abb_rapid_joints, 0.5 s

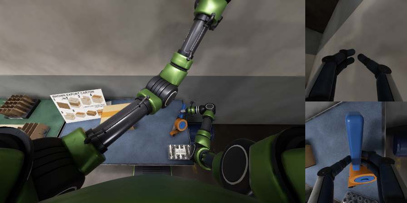R joints 28 7 82 63 -104 68, 514 -273 128, 25 38 -89, 0 -92 -39, 16, tips 0 -17 145, 12 16 145, -12 15 147. L joints -43 74 71 -34 -92 -99, 679 -278 752, 47 -58 -67, 78 62 1, 6, tips 0 12 145, 12 -11 147, -12 -11 146. Torso joints 768. Base. Head 0 57. Camera 104 -3 961, 54 0 -84, 0 -100 0
T_ROB_R: MoveAbsJ [28.0,7.3,81.8,63.5,-103.9,67.6], vmax, fine, tool0;
T_ROB_R: g_MoveTo 15.8;
T_ROB_R: Set_thumb [0.0,-17.2,144.6];
T_ROB_R: Set_index [11.5,16.3,145.2];
T_ROB_R: Set_middle [-11.5,15.1,147.0];
T_ROB_L: MoveAbsJ [-43.3,73.9,71.2,-34.0,-92.0,-98.5], vmax, fine, tool0;
T_ROB_L: g_MoveTo 5.7;
T_ROB_L: Set_thumb [0.0,12.1,145.5];
T_ROB_L: Set_index [11.5,-10.6,146.5];
T_ROB_L: Set_middle [-11.5,-10.8,146.5];
Set_torso [768.4];
Set_base [0.0,0.0,0.0];
Set_head [0.0,57.1];

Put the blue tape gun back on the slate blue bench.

T_ROB_R: MoveAbsJ [11.2,17.2,65.0,48.0,-93.2,74.0], vmax, fine, tool0;
T_ROB_R: g_MoveTo 0.9;
T_ROB_R: Set_thumb [0.0,4.4,135.2];
T_ROB_R: Set_index [11.5,-1.6,138.1];
T_ROB_R: Set_middle [-11.5,-2.3,139.7];
T_ROB_L: MoveAbsJ [-43.4,73.9,71.3,-34.0,-92.1,-98.6], vmax, fine, tool0;
T_ROB_L: g_MoveTo 6.0;
T_ROB_L: Set_thumb [0.0,12.0,145.5];
T_ROB_L: Set_index [11.5,-11.3,146.5];
T_ROB_L: Set_middle [-11.5,-11.1,146.7];
Set_base [-0.1,-0.1,0.0];
Set_head [0.2,57.1];
